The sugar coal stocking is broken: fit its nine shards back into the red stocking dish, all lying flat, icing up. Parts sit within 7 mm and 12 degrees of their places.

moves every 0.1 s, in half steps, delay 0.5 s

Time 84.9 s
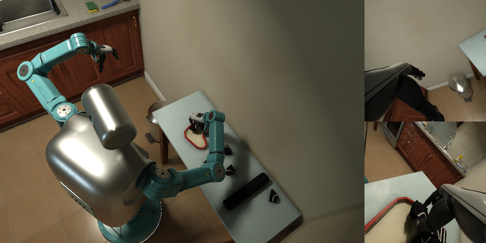C560 R538799419500600500429500571022t515521624i516571625m506545563e549758335 L419732472500600500441500419096t515512623i521394624m504394625e341716436

R499524502
R499520502t502514497
R502512507
R501504511t502510498i501491498
R500500508t500503500i500497500
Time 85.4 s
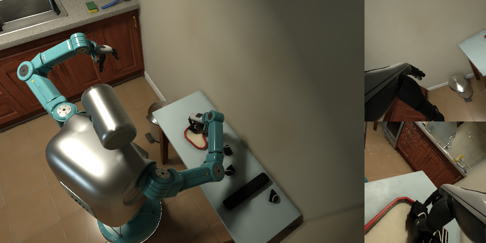C560 R537802420500600500429500571022t515521624i516571625m506545563e549759335 L419732472500600500441500419096t515512623i521394624m504394625e341716436

Rt499499500i500501500
Rt499498500
R500500500t499498500i500502500
Rt500498500i500502500
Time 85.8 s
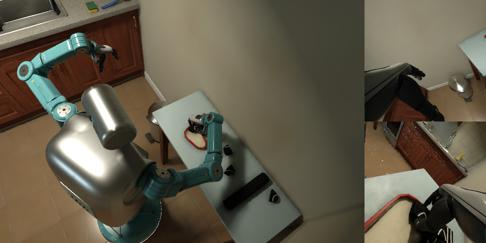C560 R537806421500600500429500571022t516521624i516571625m506545563e547761336 L419732472500600500441500419096t515512623i521394624m504394625e341716436

Rt500495500i500506500m500500502
Rt500494500i500507500m500499506
hold
Rt500498500i500503500m500500506
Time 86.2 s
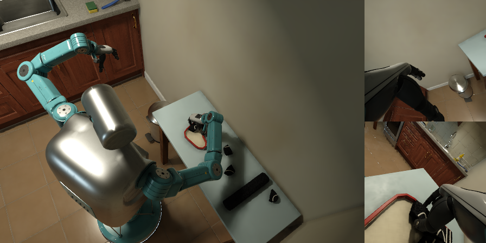C560 R537806422500600500429500571024t515519624i515573625m506545563e547760337 L419732472500600500441500419096t515512623i521394624m504394625e341716436

Rm500500506
Rm500500505
hold
hold
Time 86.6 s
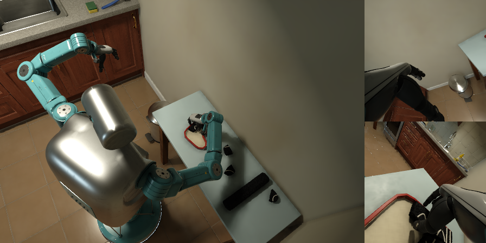C560 R537806422500600500429500571031t515515624i515578625m506544565e547760337 L419732472500600500441500419096t515512623i521394624m504394625e341716436

R500482500m500500501
R502464499t500497500i500503500
R512448493502502501500t500492500i500509500
R523442485502504501500t500491500i500509500
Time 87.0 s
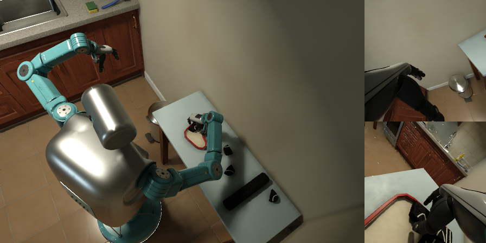C560 R537806422500600500429500571034t515513624i515580625m506543573e547760337 L419732472500600500441500419096t515512623i521394624m504394625e341716436

R543454470500508500500
R563474457500512500500
R581490445500516500500
R589498439500518500500
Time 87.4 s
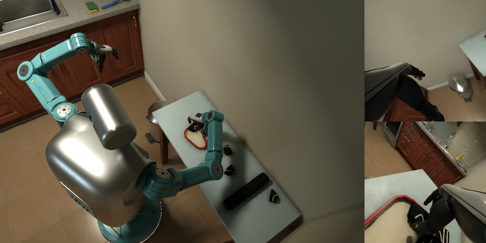C560 R537802422500600500429500571035t515512624i515581625m506543574e548759337 L419732472500600500441500419096t515512623i521394624m504394625e341716436

R594500436499518502500
R596500435498520501500
R596500435498520499500
R594502436500518500500
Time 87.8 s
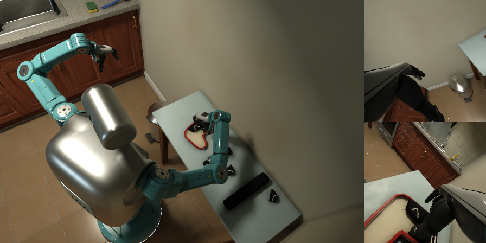C560 R546793416500600501434500575048t515504624i515590626m506543574e553756331 L419732472500600500441500419096t515512623i521394624m504394625e341716436

R586510442500516500500
R573520451500514500500
R551534464499510498500
R531540477499508498500
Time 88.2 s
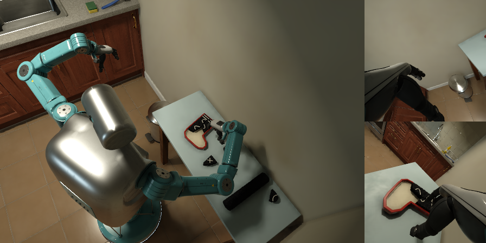C560 R566792402500600500445499583048t515503624i515590625m506543574e557753318 L419732472500600500441500419096t515512623i521394624m504394625e341716436

R515530490
R504518499
R499510502
hold
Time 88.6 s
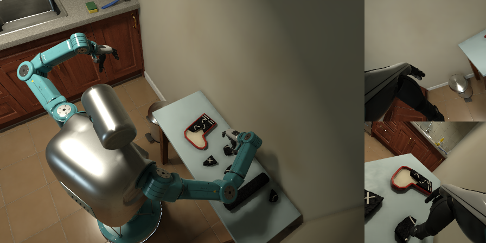C560 R584794390499600501455499589048t515503624i515590625m506543574e558751311 L419732472500600500441500419096t515512623i521394624m504394625e341716436

hold
R500500500
hold
hold
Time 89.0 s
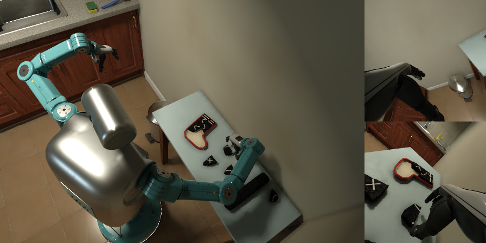C560 R588801387500600500458500591048t515503624i515590625m506543574e558752311 L419732472500600500441500419096t515512623i521394624m504394625e341716436

R494508500
R487516501500498500500
R487524501e499504496
R489528501t500503500i500498500
R494524500
R498518499t500507500i500493500m500500498
R500510500t501500500i499500500m500501500
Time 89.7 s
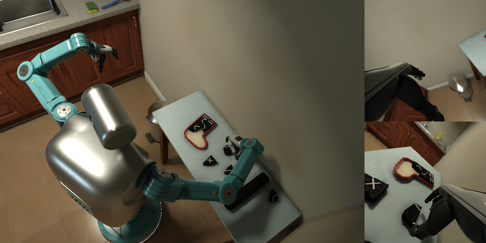C560 R588802387500600500458500591048t515503624i515590625m506543574e557753311 L419732472500600500441500419096t515512623i521394624m504394625e341716436

Rt500505500i500495500m500500499
Rt500499500i500501500m500500501
Rt499502500i500498500
Rt500504500i500496500
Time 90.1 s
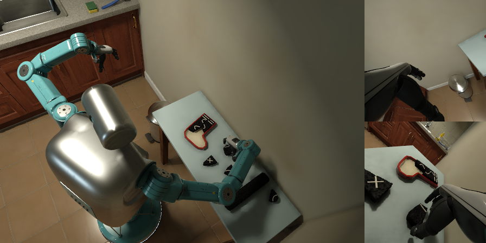C560 R585807387500600500457500590046t515505624i515588625m506543574e557754310 L419732472500600500441500419096t515512623i521394624m504394625e341716436

Rt500504500
Rt500504500i500496500
Rt500504500i500495500
Rt500499500i500499500
Rt500503500i500496500
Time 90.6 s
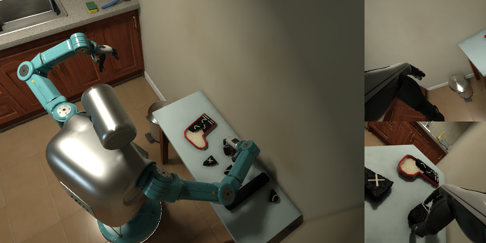C560 R585808387500600500457500590041t515508624i515585626m506544574e556755310 L419732472500600500441500419096t515512623i521394624m504394625e341716436

Rt501509499i501491499m500500497
Rt501514498i501487498
Rt501513499m500500497
Rt501515498i501486498m500500497
Rm500500497
Rm500500497
